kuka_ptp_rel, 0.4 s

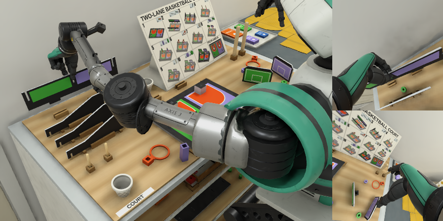R joints 115 99 -85 116 -99 79 -153, 428 -445 253, 0 0 -100, 99 -17 0, 96, tips 15 -12 123, 21 106 124, 4 106 125, -13 107 122, -28 104 102. L joints 91 21 -67 39 60 -63 17, 752 226 151, 0 0 -100, -100 0 0, 0, tips 14 -39 124, 21 -52 124, 4 -55 125, -10 -40 66, -22 -40 59. Torso joints 255. Base. Camera -119 619 707, 57 -54 -62, -69 -72 0

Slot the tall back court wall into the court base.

L: PTP_REL {A1 1.91, A2 0.35, A3 0.87, A4 0.94, A5 -0.05, A6 -2.71, A7 -0.04}
L: GRIP(0.2)
L: SET_thumb({thumb_x 1.2, thumb_y -0.7, thumb_z 0.8})
L: SET_index({index_x -0.2, index_y 0.2, index_z 0.8})
